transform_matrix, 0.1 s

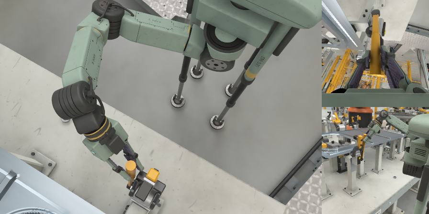R 688 -41 1096, 23 61 -76, -97 15 -18, 26. Camera 708 63 1850, -26 -15 -95, -50 87 0
matrix: -0.003 -0.973 0.231 0.688 -0.782 0.147 0.606 -0.041 -0.623 -0.179 -0.761 1.096; gripper: 0.026

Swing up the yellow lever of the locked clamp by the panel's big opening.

matrix: -0.002 -0.973 0.231 0.687 -0.781 0.146 0.607 -0.041 -0.624 -0.179 -0.760 1.099; gripper: 0.019
